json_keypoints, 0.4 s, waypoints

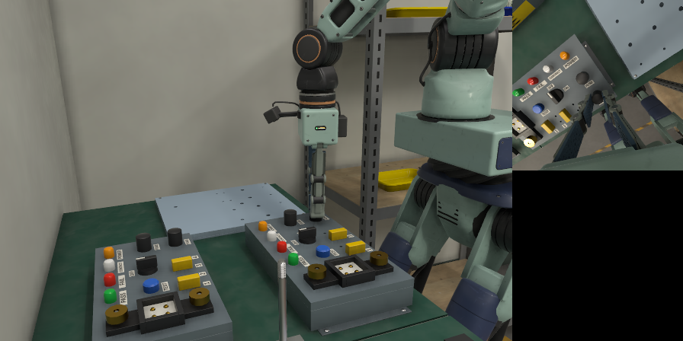R 367 29 64, 0 0 -100, -34 -94 0, 22. Base. Camera 713 704 348, -31 -91 -28, -94 33 -3
{"arm": {"points": [366.4, 29.9, 183.7, 374.1, 49.4, 63.7, 359.6, 9.6, 63.7]}, "base": [0.0, 0.0, 0.000]}

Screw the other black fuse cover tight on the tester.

{"arm": {"points": [366.6, 29.9, 183.7, 377.1, 56.4, 63.6, 356.9, 2.7, 63.7]}, "base": [-0.1, 0.1, 0.000]}
